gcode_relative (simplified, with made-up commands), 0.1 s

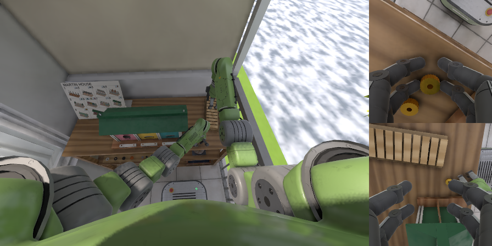R 590 -200 286, 0 0 -100, -100 0 0, 48, tips 19 -32 147, 18 32 147, -18 32 147, -18 -32 146. L 438 -122 17, 0 0 -100, -49 87 0, 15, tips 19 17 146, 18 -15 146, -18 -21 147, -18 21 147. Base. Camera 101 -5 893, 50 -2 -86, -5 -100 0

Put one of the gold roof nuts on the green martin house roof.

T1 G91 G1 X0.0 Y0.0 Z0.0 A0.0 B0.0 C0.0 S47.5
T2 G91 G1 X0.5 Y-0.2 Z4.6 A0.0 B0.0 C0.0 S19.1
T2 M100 (ring) 0.0 -1.5 0.7
